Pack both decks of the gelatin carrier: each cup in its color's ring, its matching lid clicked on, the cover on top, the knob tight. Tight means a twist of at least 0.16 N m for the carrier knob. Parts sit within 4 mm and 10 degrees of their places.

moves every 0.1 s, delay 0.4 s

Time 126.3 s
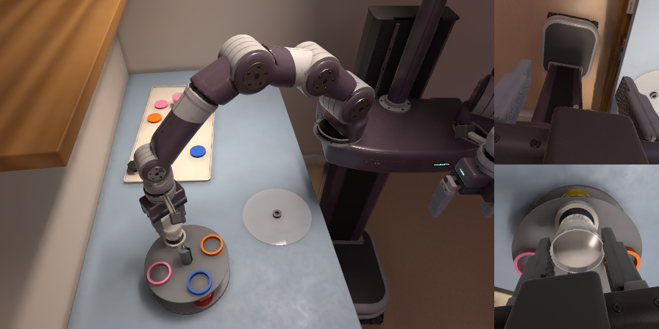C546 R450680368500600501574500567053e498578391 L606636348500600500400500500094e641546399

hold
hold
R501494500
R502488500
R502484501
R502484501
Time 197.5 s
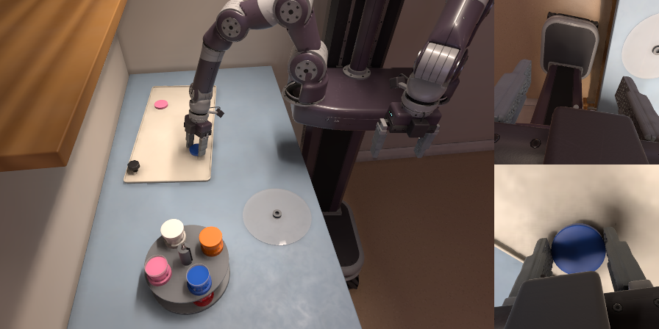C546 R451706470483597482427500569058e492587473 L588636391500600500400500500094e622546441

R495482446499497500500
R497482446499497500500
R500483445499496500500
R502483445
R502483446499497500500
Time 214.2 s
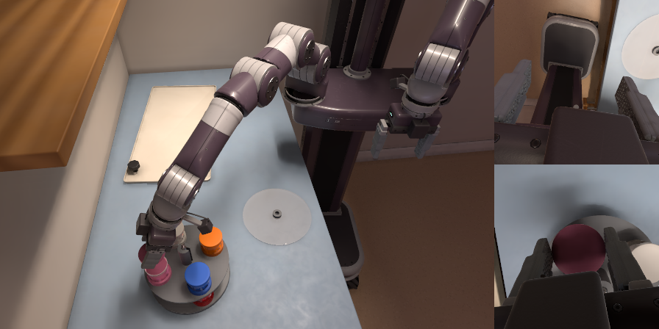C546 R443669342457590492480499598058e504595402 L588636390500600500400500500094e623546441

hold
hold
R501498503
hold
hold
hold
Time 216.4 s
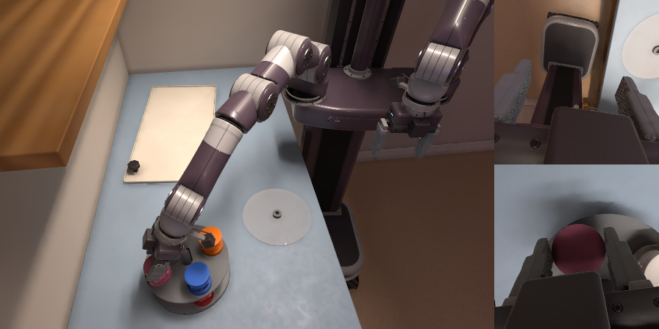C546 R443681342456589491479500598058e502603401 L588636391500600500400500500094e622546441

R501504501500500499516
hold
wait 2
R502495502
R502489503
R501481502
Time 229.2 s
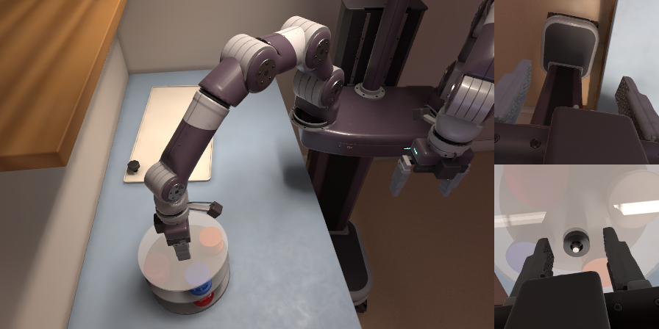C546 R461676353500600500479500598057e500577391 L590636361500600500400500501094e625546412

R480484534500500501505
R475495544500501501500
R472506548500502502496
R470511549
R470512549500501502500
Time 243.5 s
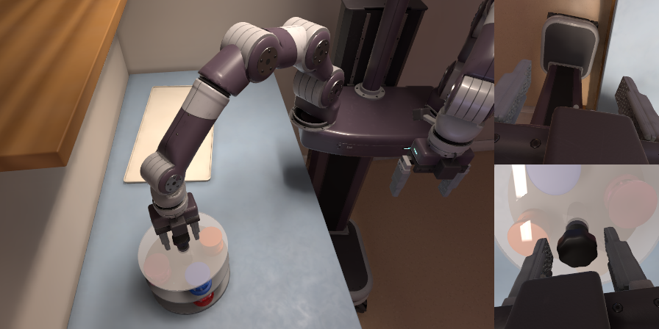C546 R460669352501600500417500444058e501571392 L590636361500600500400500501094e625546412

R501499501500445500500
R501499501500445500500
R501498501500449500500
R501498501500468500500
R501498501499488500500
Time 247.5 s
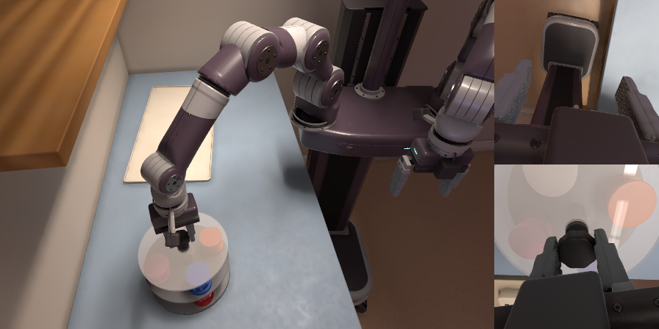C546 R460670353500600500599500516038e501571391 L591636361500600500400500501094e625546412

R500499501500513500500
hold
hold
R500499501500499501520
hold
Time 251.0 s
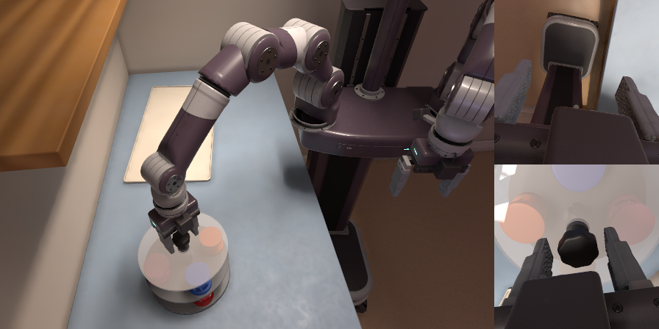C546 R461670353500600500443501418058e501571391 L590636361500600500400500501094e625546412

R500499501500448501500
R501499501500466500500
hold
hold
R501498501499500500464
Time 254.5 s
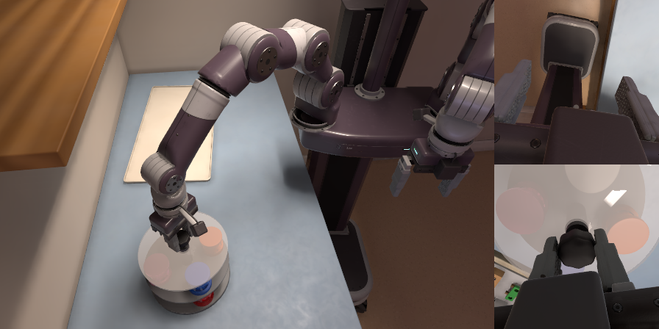C546 R460670353500600500578500562038e501571391 L590636361500600500400500501094e625546412

R501499501500557500500
R501499501500553500500
R501499501500534500500
hold
hold
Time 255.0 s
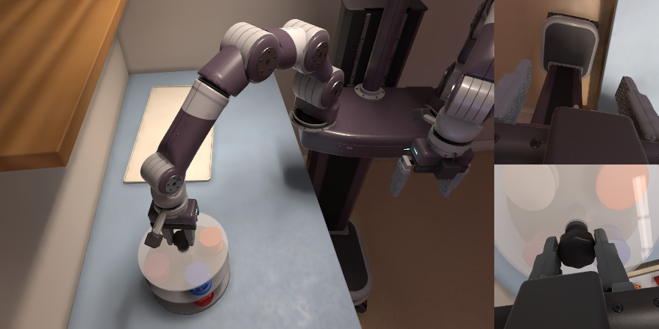C546 R460670353500600500597500474038e501571391 L590636361500600500400500501094e625546412

hold
R501499501500500501520
hold
hold
hold
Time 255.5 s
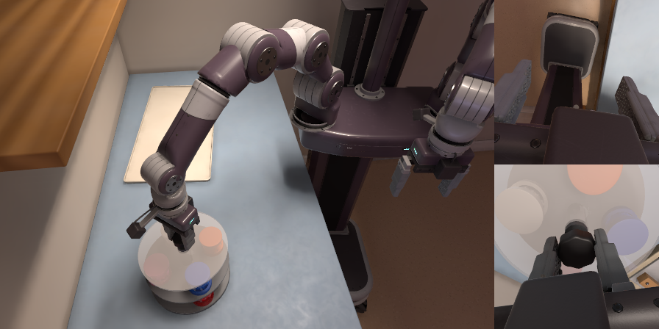C546 R461670353500600500585500447038e501571391 L590636361500600500400500501094e625546412

R501498501500488500500
R501498501500466500500
R501499501500449500500
R501499501500444500500
R501499501500443500500
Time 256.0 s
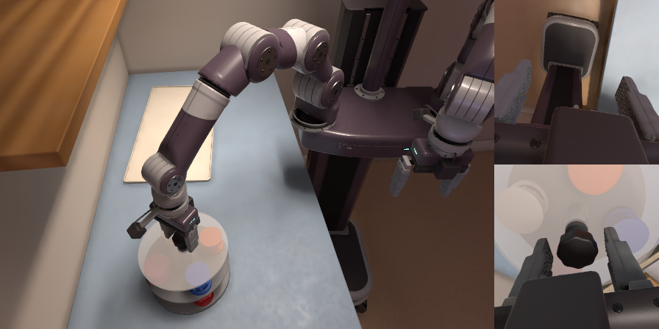C546 R460670353500600500591500458058e501571391 L590636361500600500400500501094e625546412

R501498501500443499500
R501498501500444499500
R501499501500444500500
R501499502500444500500
R501499502500444500500
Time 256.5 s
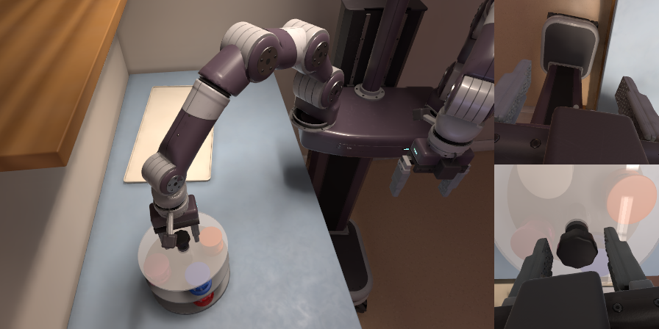C546 R460670353500600500588500547058e501571391 L590636361500600500400500501094e625546412

R501498501500443500500
R501499501500443500500
R501499501500444500500
R501499501500444500500
R501498501500443500500
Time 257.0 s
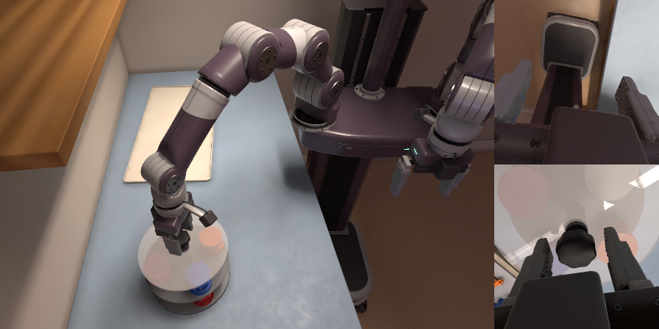C546 R460670353500600500505500600058e501571391 L590636361500600500400500501094e625546412

R501498501500443500500
R501499501500444500500
R501499501500444500500
R501499501500443500500
R501499501500443500500
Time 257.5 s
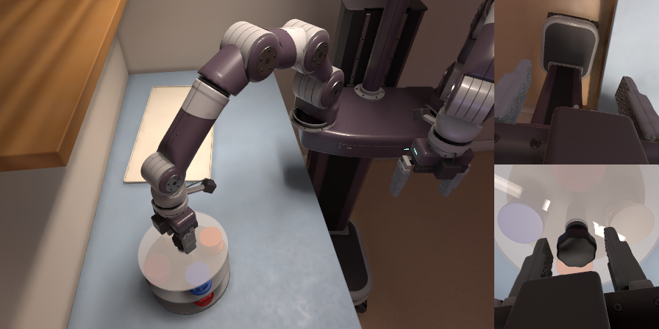C546 R460670353500600500411500546058e501571391 L590636361500600500400500501094e625546412

R501499500500444500500
R501499501500444501500
R501499501500444501500
R501498501500444500500
R501498501500443500500
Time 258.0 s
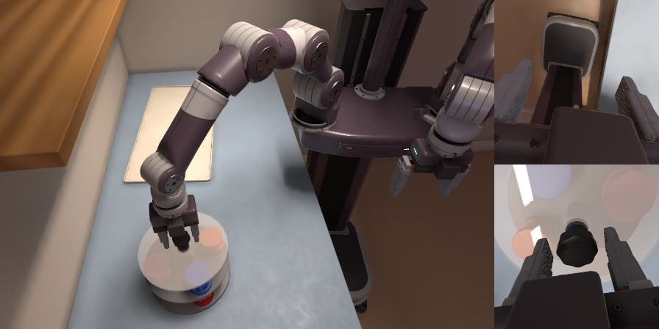C546 R460670352501600500410501456058e501571391 L590636361500600500400500501094e625546412

R501499502500443500500
R501499502500444500500
R501499501500444500500
R501499501499456500500
R501498501499478500500
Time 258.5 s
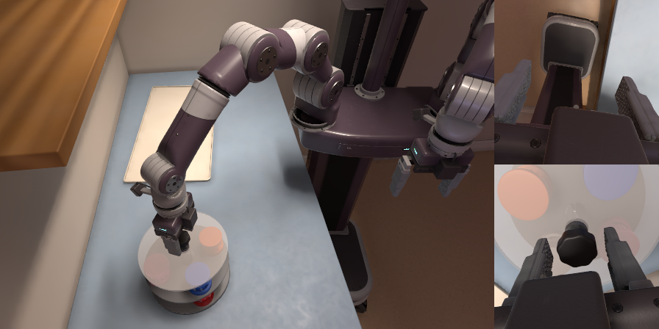C546 R460670353500600500492500400058e501571391 L590636361500600500400500501094e625546412

R501498501500494500500
hold
R501499501500501500464
hold
hold
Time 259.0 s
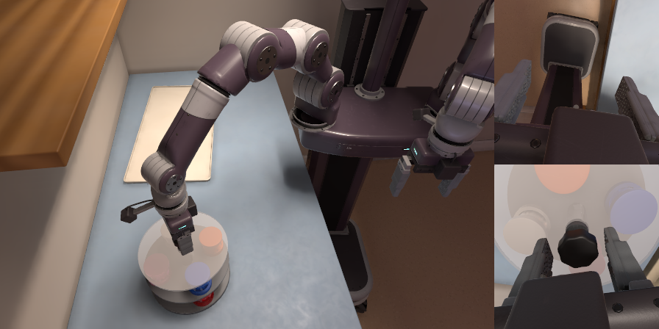C546 R460670353500600500550500414058e501571391 L590636361500600500400500501094e625546412

hold
R501499501500512500500
R501499501500534500500
R501499501500550500500
R501499501500556500500
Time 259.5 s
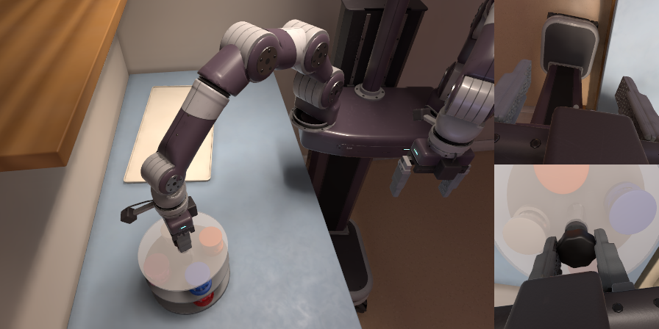C546 R461670352500600500548500412038e501571391 L590636361500600500400500501094e625546412

R501499502500557500500
R501499502500557500500
R501499502500556500500
R501499502500556500500
R501499502500557500500
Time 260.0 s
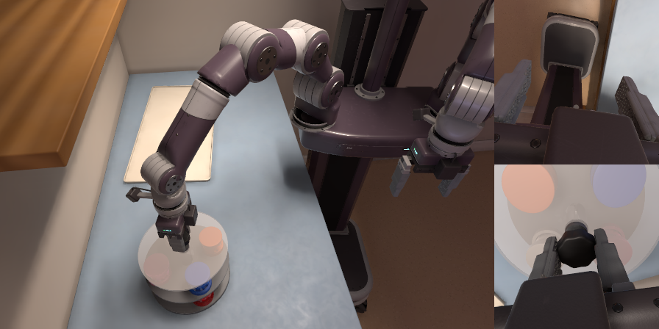C546 R461670352500600500469500405038e501571391 L590636361500600500400500501094e625546412

R501500502500557500500
R501500502500556500500
R501500502500556500500
R501500502500557500500
R502500502500557500500
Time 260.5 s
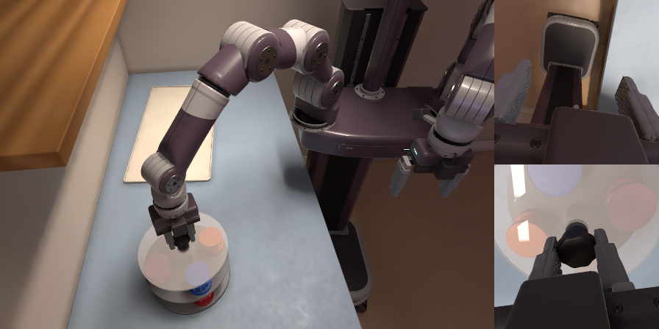C546 R460670352500600499402500478038e501571391 L590636361500600500400500501094e625546412

R502500502500557500500
R502500502500556499500
R502499502500556499500
R502499502500556499500
R502499502500557500500
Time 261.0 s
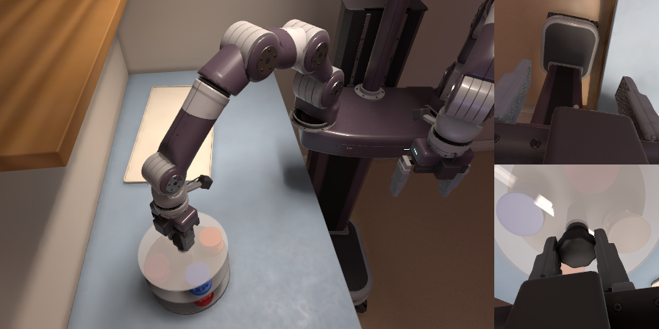C546 R460670352499600500439500580038e501571391 L590636361500600500400500501094e625546412

R502499502500557500500
R502499502500557500500
R502499501500556500500
R502499501500556500500
R501499501500557500500
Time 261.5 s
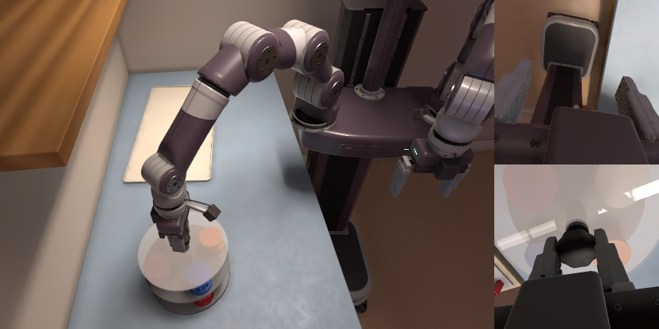C546 R460670352499600500537500593038e501571391 L590636361500600500400500501094e625546412

R501499502499557500500
R501499502499556500500
R501499502500557500500
R501499502500557500500
R501499502500544500500
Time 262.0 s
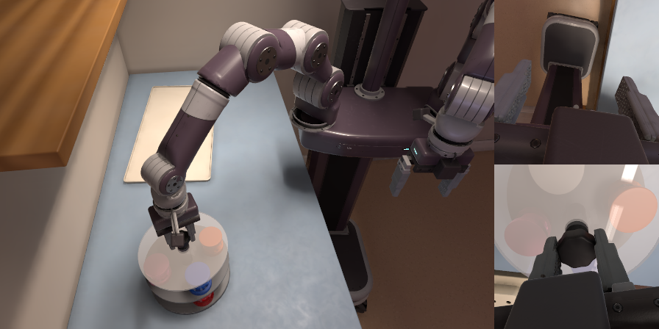C546 R460670353500600500599500515038e501571391 L591636361500600500400500501094e625546412

R501499501500522500500
hold
hold
hold
R501499502500500500520
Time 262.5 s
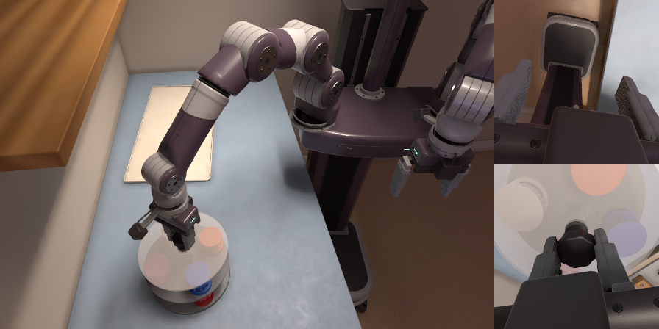C546 R461670352500600500585500447038e501571391 L590636361500600500400500501094e625546412

Re501506501
hold
hold
R501499500500487500500
R501499500500466500500
R501499501500450500500
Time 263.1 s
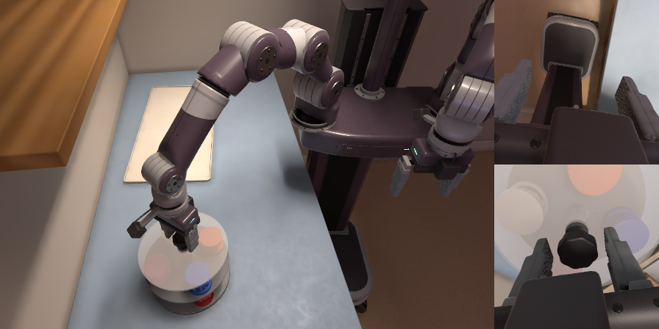C546 R460670353500600500585500447058e501571392 L590636361500600500400500501094e625546412

R501499501500444500500
R501499501500443500500
R500498501500443500500
R501498501500443500500
R501499501500444500500
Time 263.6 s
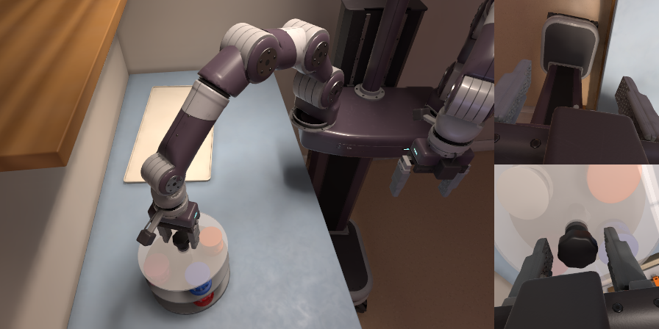C546 R460670353500600500600500507058e501572391 L590636361500600500400500501094e625546412

R501499501500444500500
R501499501500444500500
R501499501500443500500
R502499501500443500500
R501498501500444500500
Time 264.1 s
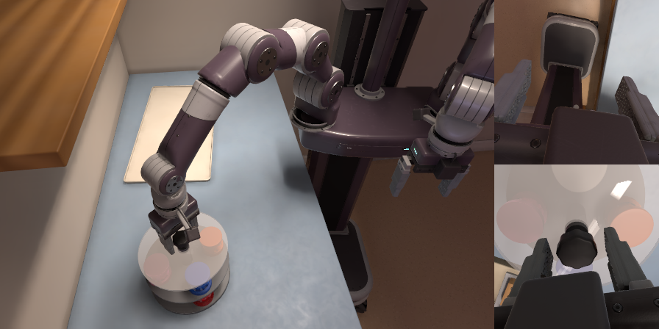C546 R460670353500600501554500584058e501572391 L590636361500600500400500501094e625546412

R501498501500444500500
R501498501500443500500
R501499501500443500500
R501499501500444500500
R501499501500444500500
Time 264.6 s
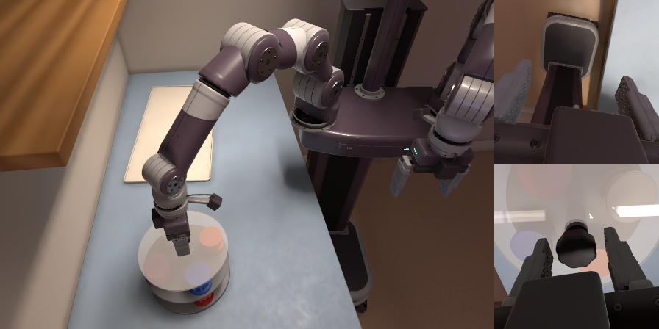C546 R460670353499600500446500584058e501571391 L590636361500600500400500501094e625546412

R501498501500444500500
R501498501500443500500
R501499501500443500500
R501499501500444501500
R501499501500444501500
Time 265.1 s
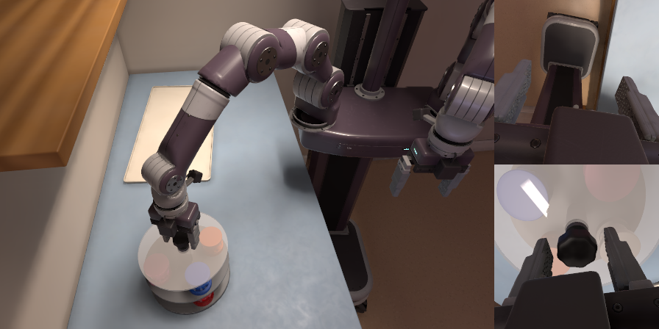C546 R460670353500600500400500497058e501571391 L590636361500600500400500501094e625546412

R501499501500443500500
R501499501500444500500
R501498501500444500500
R501498501500444500500
R501499501500443500500
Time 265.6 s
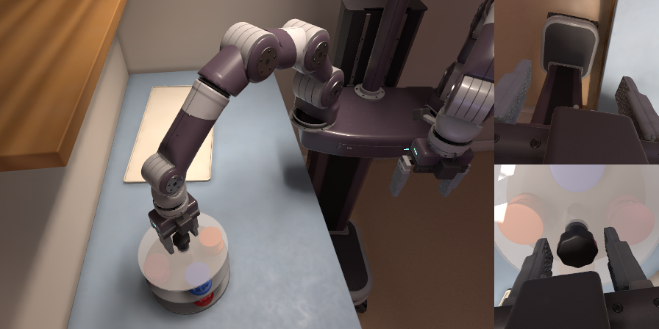C546 R460670353500600500443500418058e501571391 L590636361500600500400500501094e625546412

R501500501500456500500
R501499501499478500500
R501499501499494500500
hold
R501499501500500500464
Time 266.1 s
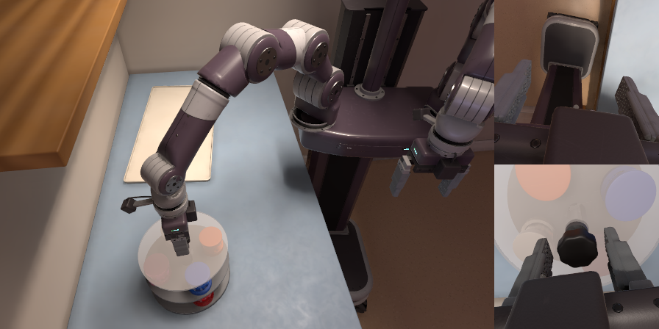C546 R460670353500600501540500408058e501571391 L590636361500600500400500501094e625546412

hold
hold
hold
R501498501500513501500
R501498501500535501500
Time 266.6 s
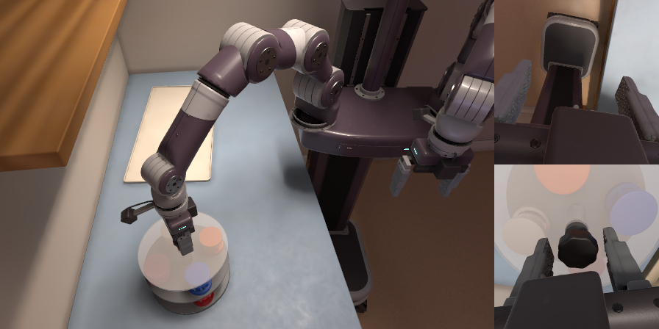C546 R461670352500600500550500414038e501571391 L590636361500600500400500501094e625546412

R501499502500551500500
R501499502500556500500
R501499502500556500500
R501499502500556500500
R501499502500557500500
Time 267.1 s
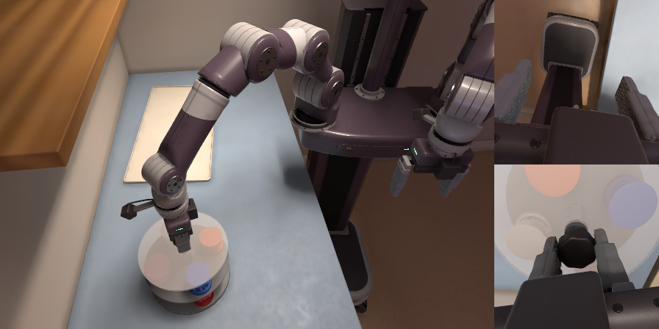C546 R461670352500600500510500400038e501571391 L590636361500600500400500501094e625546412

R501499502500557500500
R501499502500556500500
R501499502500556500500
R501499502500557500500
R501499502500557500500
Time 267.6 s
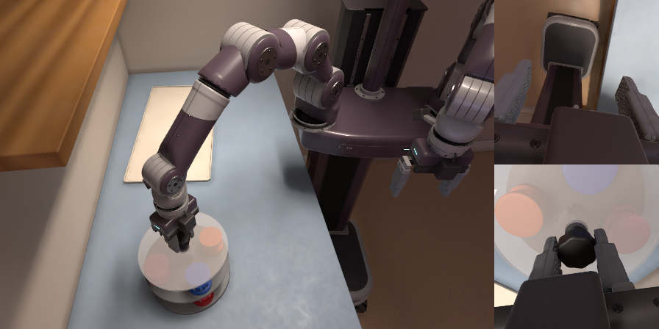C546 R460670352500600500426500433038e501571391 L590636361500600500400500501094e625546412

R501499502500556500500
R501499502500556500500
R501499502500557500500
R501498502500557500500
R501498502500557500500
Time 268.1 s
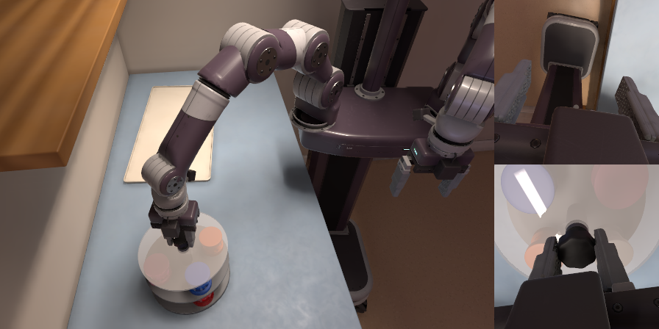C546 R460670352500600500408500539038e501571391 L590636361500600500400500501094e625546412

R501498502500557500500
R501498502500556500500
R502499502500556500500
R502499502500557500500
R502499502500557500500
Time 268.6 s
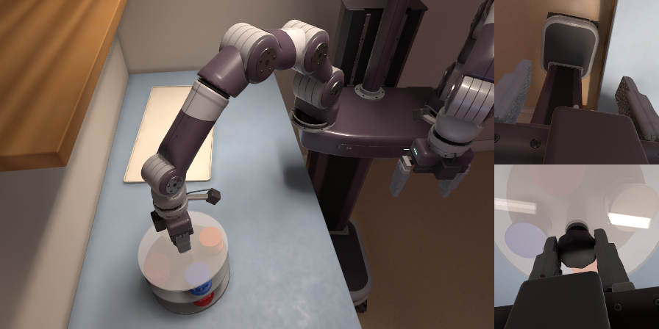C546 R460671352500600500487500599038e501571391 L590636361500600500400500501094e625546412

R502499502500556500500
R501499502500556500500
R501498502500557500500
R501498502500557500500
R501498502500557500500
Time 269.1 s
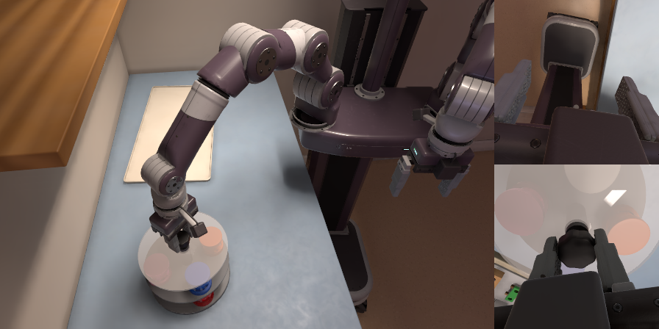C546 R460671353500600500578500562038e500571391 L590636361500600500400500501094e625546412

R501498502500556500500
R501498502500544500500
R501498502500522500500
hold
hold
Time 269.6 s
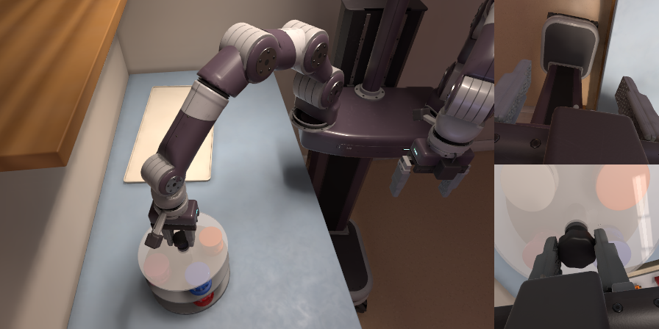C546 R460671352500600500594500465038e500571391 L590636361500600500400500501094e625546412

R501498502500500500520
hold
hold
hold
R501499500500496500500
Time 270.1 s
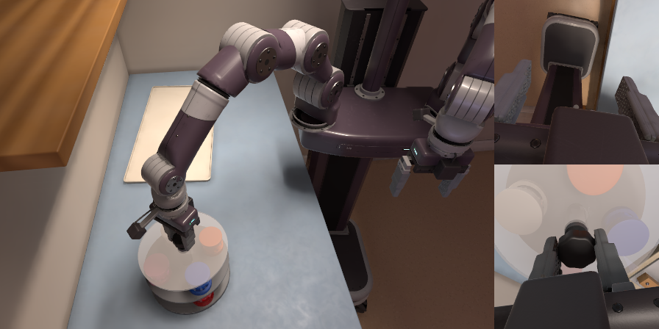C546 R460671353500600500585500447058e500571391 L590636361500600500400500501094e625546412

R501499501500479501500
R502499501500461501500
R502499501500451500500
R501499501500449500500
R500499501500449500500
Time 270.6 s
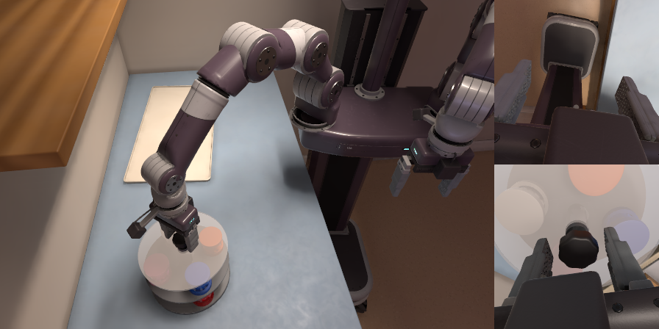C546 R460671353500600500591500458058e500571391 L590636361500600500400500501094e625546412

R501499501500449500500
R501498501500449500500
R501498501500449500500
R501498500500449500500
R501499500500449500500
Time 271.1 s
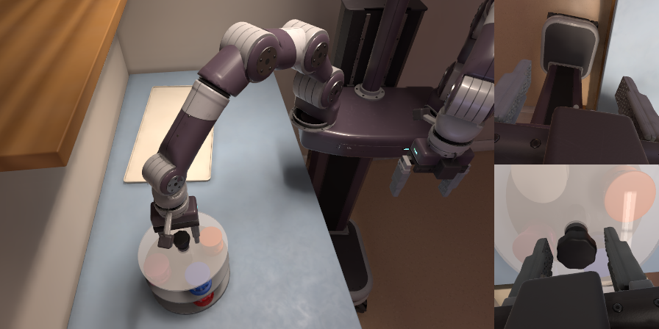C546 R461671353500600500589500546058e501571391 L590636361500600500400500501094e625546412

R501499501500449500500
R501499501500449500500
R501498501500449500500
R501499501500449500500
R501499501500449500500
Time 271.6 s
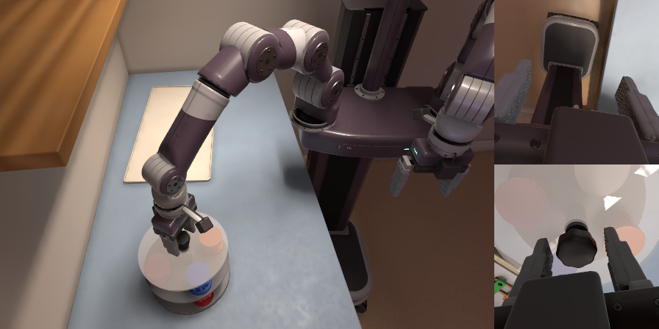C546 R460671353500600500525500597058e501571391 L590636361500600500400500501094e625546412

R500499501500452500500
R500498501500469500500
hold
hold
R501499501500501500464
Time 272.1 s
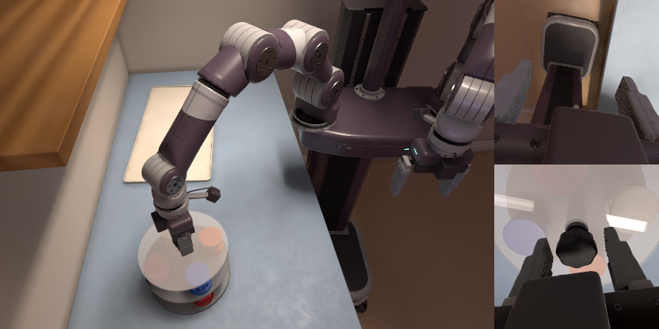C546 R460671353500600500431500572058e500571391 L590636361500600500400500501094e625546412

Re503504502
hold
hold
hold
R501499501500506501500
